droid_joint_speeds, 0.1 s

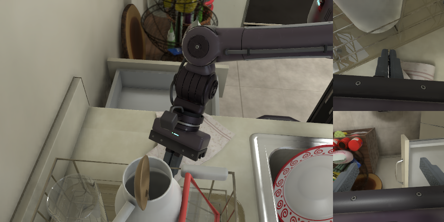R joints 146 11 -102 97 -84 55 173, 375 9 1113, 0 0 -100, 0 100 0, 110. L joints -46 131 30 85 -73 -10 -5, 558 546 943, 22 59 -78, 87 -48 -11, 2. Torso joints 621. Camera 536 825 1490, 5 -65 -76, -100 -9 1

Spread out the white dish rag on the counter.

[0.00, 0.00, 0.00, 0.00, 0.00, 0.00, 0.00, 0.00, -0.01, 0.00, -0.02, 0.07, 0.02, -0.11, 0.08, 0.86, 0.000]
